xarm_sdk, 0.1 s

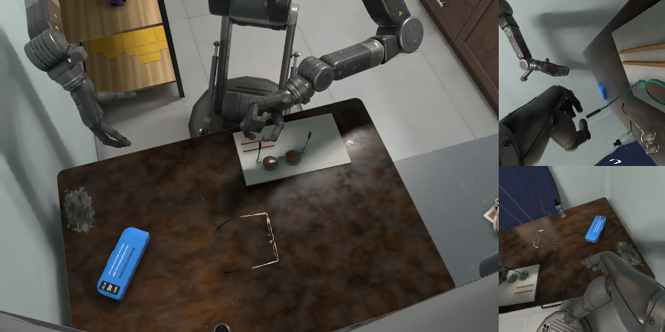R 477 -217 185, -29 68 -68, 93 4 -36, 96, tips 15 -12 123, 21 106 124, 4 106 125, -13 107 122, -28 104 102. L 466 97 148, 97 -6 -24, 7 100 5, 6, tips 17 -32 106, 18 -62 108, 6 -44 74, -10 -40 66, -21 -39 59. Base. Camera 966 149 1019, -44 -6 -89, -16 99 1
right.set_servo_cartesian([476.8, -216.5, 184.7, -152.1, -40.0, 73.5])
right.set_gripper_position(850)
right.move_thumb(15.0, -12.0, 123.1)
right.move_index(21.1, 105.6, 124.2)
right.move_middle(4.0, 106.2, 125.3)
right.move_ring(-12.5, 106.7, 121.6)
right.move_little(-28.1, 104.4, 102.2)
left.set_servo_cartesian([465.6, 96.9, 148.0, 168.6, 75.6, 164.7])
left.set_gripper_position(51)
left.move_thumb(17.4, -32.1, 106.5)
left.move_index(18.2, -62.2, 108.3)
left.move_middle(6.4, -43.5, 74.2)
left.move_ring(-10.0, -40.3, 65.9)
left.move_little(-21.2, -39.3, 58.7)
base.move(0.0, 0.0, 0.0)

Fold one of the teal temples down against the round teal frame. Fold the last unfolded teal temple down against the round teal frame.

right.set_servo_cartesian([477.3, -216.1, 184.6, -152.0, -40.0, 73.4])
right.move_thumb(14.9, -11.9, 123.1)
left.set_servo_cartesian([467.3, 93.0, 155.3, 162.5, 63.7, 150.0])
left.set_gripper_position(48)
left.move_thumb(17.4, -32.2, 106.5)
left.move_index(17.9, -62.4, 107.6)
left.move_middle(6.4, -44.0, 74.3)
left.move_ring(-10.1, -40.4, 65.7)
left.move_little(-20.8, -39.3, 59.1)
